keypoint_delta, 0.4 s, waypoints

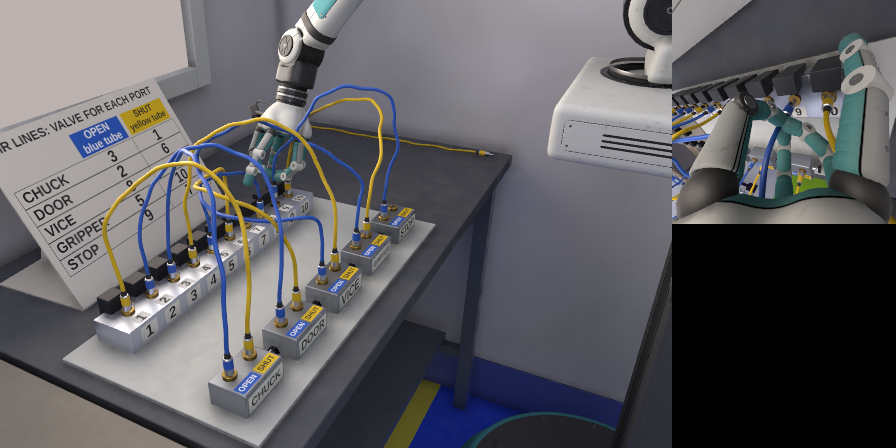R -125 481 1078, -23 93 -29, 97 19 -18, 0, tips 0 -8 133, 89 -29 145, 4 3 131, -6 8 133, -89 -28 145. Base. Camera 1442, 0 47 88, 100 1 0

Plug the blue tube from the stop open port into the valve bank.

R501510498500501501500501501t500515486i500500500m492492490r509487488l500499500 B500500500
